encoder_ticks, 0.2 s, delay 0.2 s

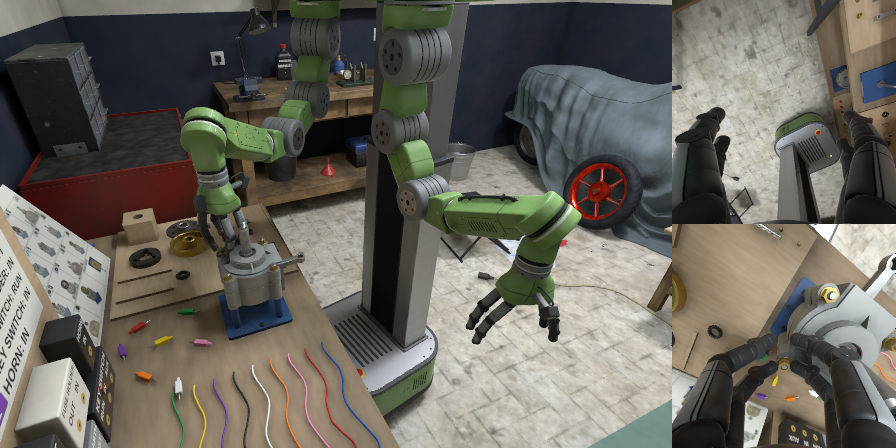R joints -35 24 33 58 115 154 35, 510 103 162, 0 1 -100, -41 91 1, 14, tips 19 -15 147, 18 15 146, -18 14 146, -18 -15 147. L joints 85 -10 38 86 63 -152 127, 114 573 70, 0 0 -100, 85 -53 0, 126, tips 18 74 147, 18 -74 147, -18 -74 147, -18 74 147. Torso joints 720. Base. Camera 693 832 645, -47 -71 -52, -83 55 -1
1653,2327,2428,2706,3353,3806,2448,14,19,-15,147,18,15,146,-18,14,146,-18,-15,147,3015,1935,2479,3032,2769,322,3488,126,18,74,147,18,-74,147,-18,-74,147,-18,74,147,720,0,0,2048

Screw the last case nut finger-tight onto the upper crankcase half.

1654,2321,2442,2689,3361,3795,2377,15,19,-16,147,18,16,147,-18,16,147,-18,-16,147,3016,1934,2481,3032,2771,321,3489,126,18,74,147,18,-74,147,-18,-74,147,-18,74,147,720,0,0,2048
